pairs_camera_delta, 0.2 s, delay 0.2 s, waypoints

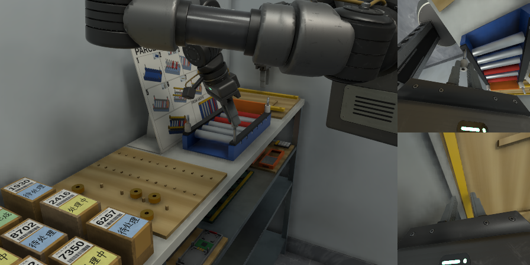R 283 -212 1474, 4 90 44, -50 40 -77, 32. L 91 -35 895, 39 79 48, -35 -36 87, 17. Camera 1247, 0 -92 -38

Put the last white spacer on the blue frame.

R: position x=+1 y=+0 z=+0 rotation rx=-0.1 ry=+0.3 rz=+0.2 | L: position x=-1 y=+4 z=+4 rotation rx=-3.1 ry=+0.2 rz=-0.4 grip=-8
